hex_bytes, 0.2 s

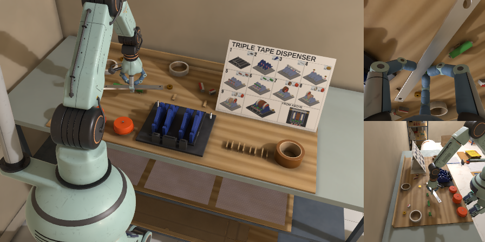R -179 968 1220, -1 100 0, -5 0 100, 20, tips 0 -26 133, 8 10 130, -11 10 129. Base. Camera 1035, 2 69 72, 100 -3 0

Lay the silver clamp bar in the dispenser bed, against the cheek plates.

7427AB7E87F98019ADF75800800800800800800800800800800800800
